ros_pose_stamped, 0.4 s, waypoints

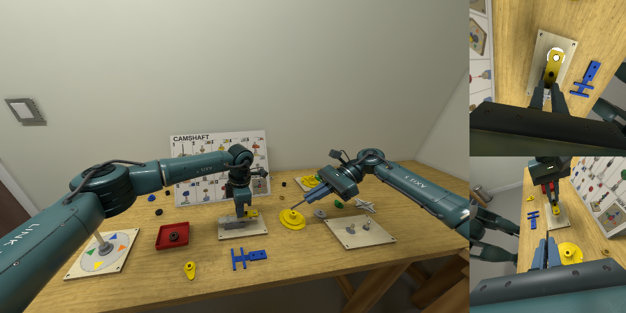R 500 -242 964, -12 81 -58, 99 14 -1, 4. L 509 -21 900, -1 0 -100, -98 -18 1, 15. Base. Camera 121 -1 1311, 89 -1 -46, -1 -100 0
right_pose: {position: {x: 0.5000, y: -0.2425, z: 0.9642}, orientation: {x: -0.584, y: -0.669, z: -0.300, w: 0.350}}
right_gripper: {position: 0.0044}
left_pose: {position: {x: 0.5087, y: -0.0211, z: 0.8997}, orientation: {x: 0.767, y: -0.642, z: -0.001, w: 0.004}}
left_gripper: {position: 0.0150}
base: {forward: 0.0000, left: 0.0000, turn_left: 0.000}

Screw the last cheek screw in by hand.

right_pose: {position: {x: 0.5000, y: -0.2424, z: 0.9643}, orientation: {x: -0.584, y: -0.669, z: -0.300, w: 0.350}}
right_gripper: {position: 0.0004}
left_pose: {position: {x: 0.5087, y: -0.0218, z: 0.8998}, orientation: {x: 0.952, y: -0.305, z: -0.002, w: 0.003}}
base: {forward: 0.0000, left: 0.0001, turn_left: 0.000}
